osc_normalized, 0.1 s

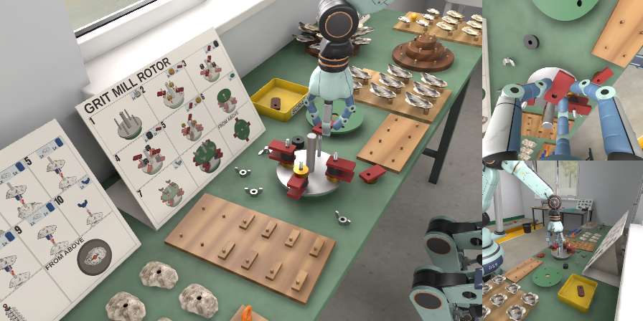R 431 154 861, 0 0 -100, -96 29 0, 29, tips 0 -27 147, 16 12 145, -17 11 145. Base. Camera 200 930 1441, 39 -66 -65, -88 -47 -6

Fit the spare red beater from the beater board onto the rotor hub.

[-0.001, 0.004, -0.017, 0.000, 0.001, -0.028, 0.81, 0.000, 0.000, 0.000, 0.008, -0.001, -0.002, -0.012, -0.004, 0.001, 0.000, 0.000, 0.000]
